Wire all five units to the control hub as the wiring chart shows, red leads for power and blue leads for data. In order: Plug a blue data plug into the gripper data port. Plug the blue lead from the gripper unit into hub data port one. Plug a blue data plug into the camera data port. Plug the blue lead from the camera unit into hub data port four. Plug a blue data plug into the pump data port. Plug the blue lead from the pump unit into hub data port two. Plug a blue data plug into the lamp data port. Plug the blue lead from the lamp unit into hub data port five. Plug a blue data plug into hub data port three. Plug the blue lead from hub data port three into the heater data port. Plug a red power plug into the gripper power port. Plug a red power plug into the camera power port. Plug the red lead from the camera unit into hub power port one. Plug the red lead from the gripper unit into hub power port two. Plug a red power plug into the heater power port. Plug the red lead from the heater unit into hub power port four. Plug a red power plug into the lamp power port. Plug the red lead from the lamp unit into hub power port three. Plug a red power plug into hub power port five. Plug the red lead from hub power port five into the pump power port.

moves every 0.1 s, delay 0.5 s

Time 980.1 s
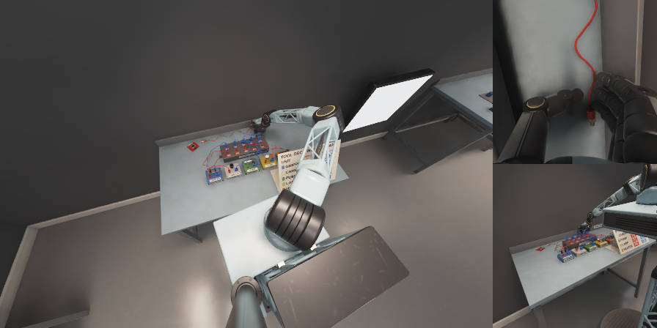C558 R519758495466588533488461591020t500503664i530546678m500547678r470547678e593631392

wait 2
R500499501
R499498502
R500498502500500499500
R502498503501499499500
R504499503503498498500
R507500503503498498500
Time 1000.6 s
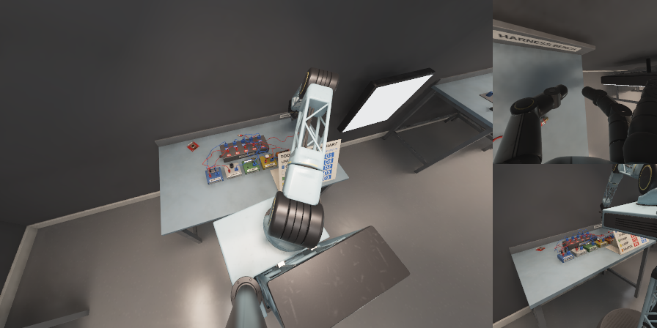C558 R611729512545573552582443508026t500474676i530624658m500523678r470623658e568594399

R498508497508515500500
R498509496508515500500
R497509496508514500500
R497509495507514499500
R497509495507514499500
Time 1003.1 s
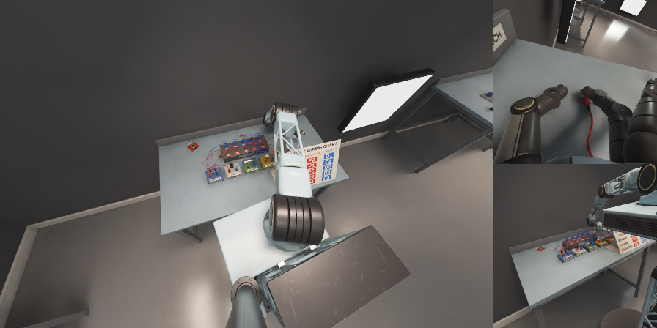C558 R602750496587548512526477406026t500474676i530624658m500523678r470623658e545636406

Rm500512499
Rm500512499
Ri500503497m500510499
hold
Rt500501499
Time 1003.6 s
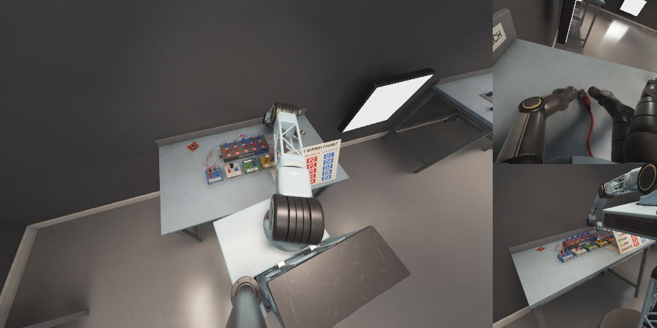C558 R603750496587547512526477406018t500496668i530624657m500537679r470624658e545636406

hold
hold
R500502500
R500504499
R501507498499501500500
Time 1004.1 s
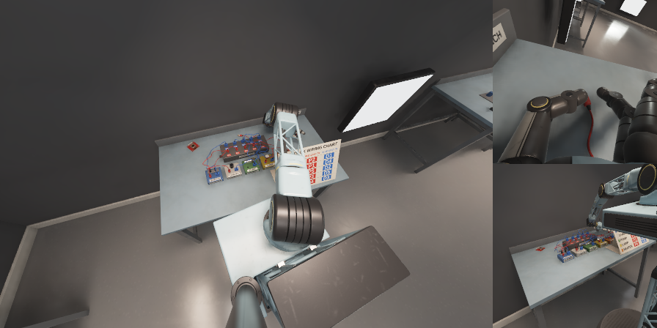C558 R603750496587547512526477406020t500510662i530625657m500553678r470624657e545636406

R501508498499501499500
R501509498
R500510499499500499500
R501509498
R501509498
R501507498
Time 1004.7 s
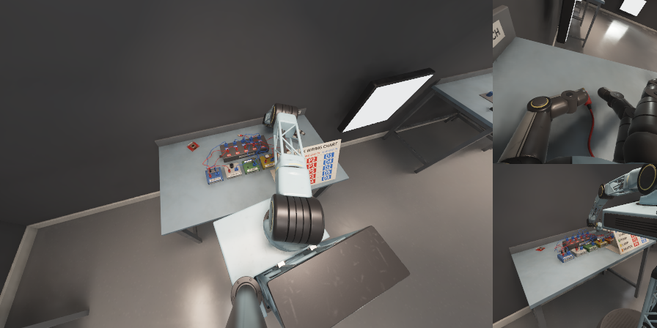C558 R603752496587548511525476406020t500511661i530625657m500554678r470624657e545638406

R500505499
R500502500500500500500
hold
hold
hold
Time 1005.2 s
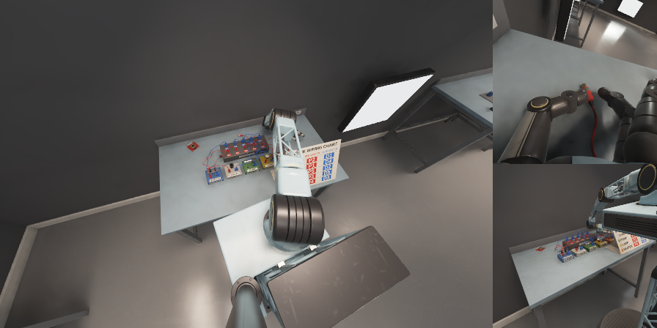C558 R603757495588547510524475406020t500511661i530625657m500554678r470624657e545644405

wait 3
R500500500
hold
hold
Rm500486500
Rm500489501
Rm500489501
Rm500490501
Rm500490501
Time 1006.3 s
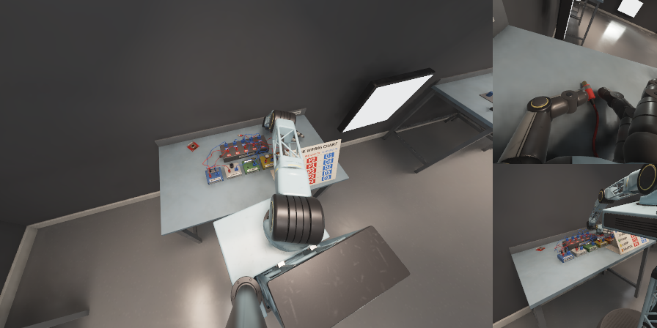C558 R603758495588547510524475406020t500511661i530625657m500554678r470624657e544646404

Rt500499501m500491501
Rt500497504m500490501
Rt500496505m500489500
Rt500496506
Rt500496505
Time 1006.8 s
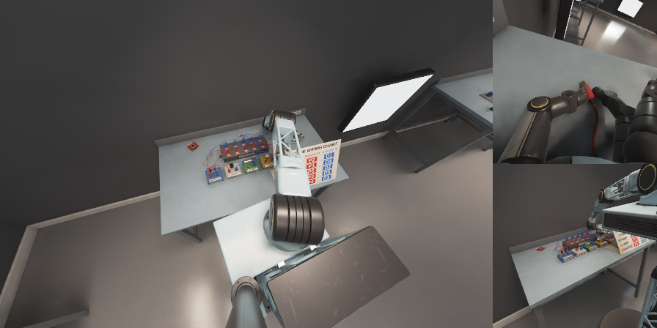C558 R603758495588547510524475406008t500511661i530625657m500542679r470625657e544646404

Rt500497504
hold
hold
R501502500
R501501500
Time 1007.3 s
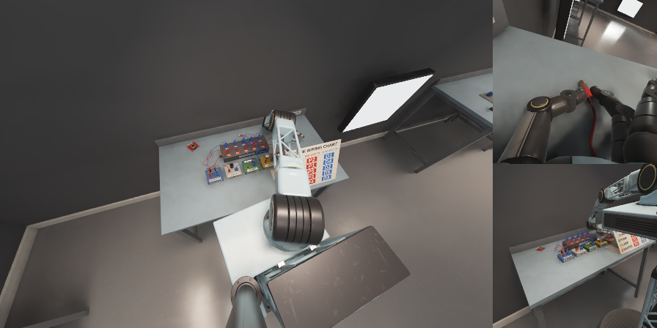C558 R603758495588546510524474406007t500508664i530625657m500538681r470625657e545646405

R501500500
R501499500
R501498500
R501497500
R501495500
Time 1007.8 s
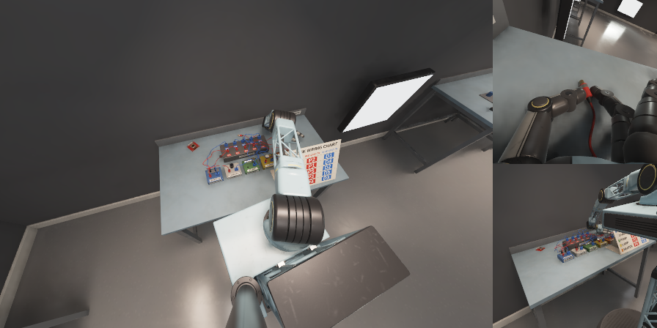C558 R603758495588546510524474406008t500508666i530625657m500538682r470625657e544646405

R500495500t500502499
Rt500503497
Rt500504496
hold
R500499500t500503497
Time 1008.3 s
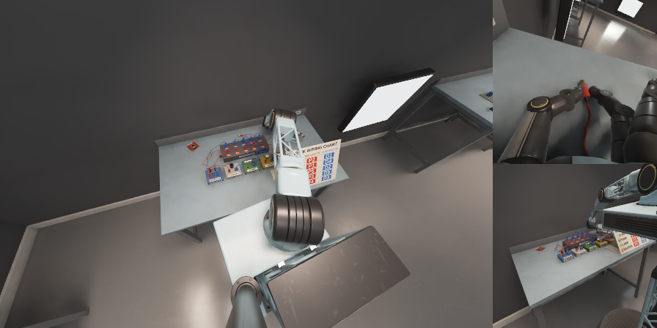C558 R603757494588547510524475406009t500504668i530625657m500536681r470625657e545644405

Rt500502497
hold
Rt500502497m500483496
Rt500503497
Rt500503496m500485497
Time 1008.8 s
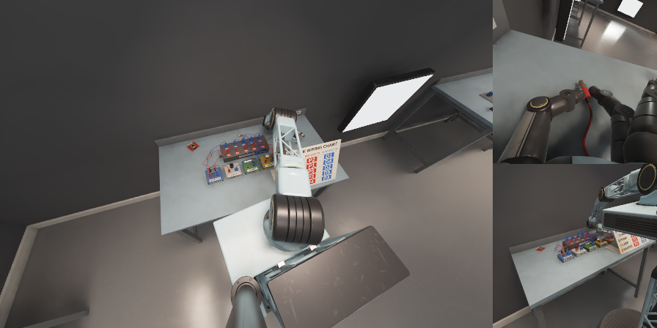C558 R603756495588547510524475406007t500506666i530625657m500536681r470625657e545643405

Rm500487497
hold
hold
hold
hold
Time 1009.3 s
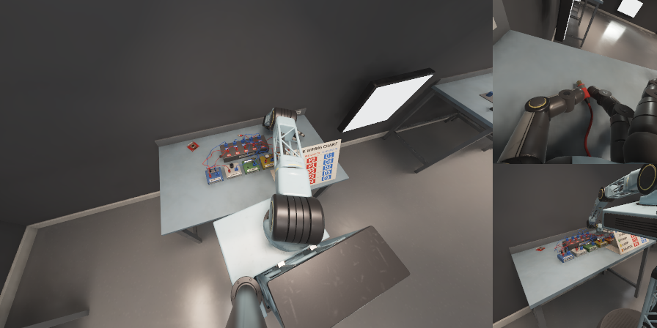C558 R603756495588547510524475406006t500505665i530625657m500534681r470625657e545643405

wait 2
R502498504500499500500
R505495508500498500500
R508493512500497500500
R510491515500496500500
R511489518500495500500
R512488519500495500500
R513487518500495500500
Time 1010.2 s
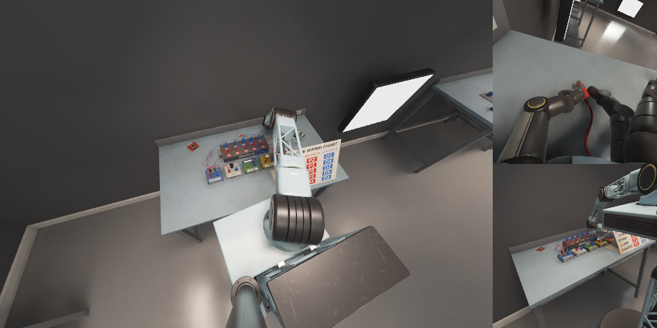C558 R604755495588547510525475406006t500505664i530625657m500533681r470625657e545643405

R514485516500495501500
R514484513500496501500
R515483511500496501500
R515482510500496500500
R517481508499496500500
